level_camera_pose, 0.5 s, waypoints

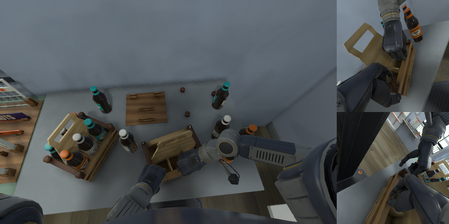R 73 687 131, -6 99 11, -91 -1 -42, 0, tips 15 37 124, 16 57 125, 6 44 74, -9 40 66, -21 39 59. L -37 664 82, 1 100 1, -42 2 -91, 28, tips 15 -17 124, 15 -76 126, 6 -44 74, -10 -40 66, -21 -39 59. Base. Head -6 60. Camera 774, 0 87 50, 100 0 0
R518672283494599511409499458000t500500500i500500500m500500500r500500500l500500500 L491666270501600501458502409028t500500500i500500500m500500500r500500500l500500500 B500500500 E500500

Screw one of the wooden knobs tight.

R519673283495599511409500458008t502493501i499506501 L491666271500600501474501403028
